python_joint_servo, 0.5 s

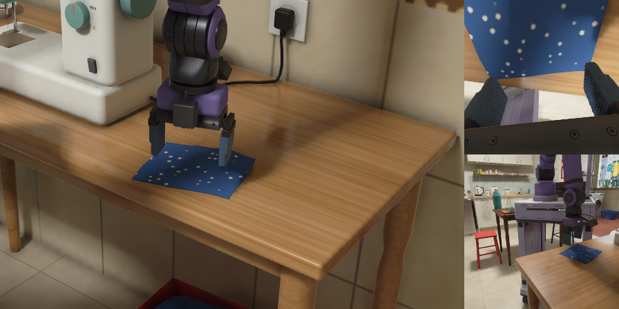R joints -25 52 6 121 -31 8 -7, 653 174 60, 0 0 -100, 91 -41 0, 94. Camera 496 -850 607, 19 86 -47, 98 -18 5
arm.servo_j([-0.438, 0.912, 0.100, 2.105, -0.538, 0.148, -0.118])
arm.gripper.move(0.094)

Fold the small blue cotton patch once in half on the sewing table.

arm.servo_j([-0.496, 1.024, 0.101, 1.973, -0.512, 0.170, -0.089])
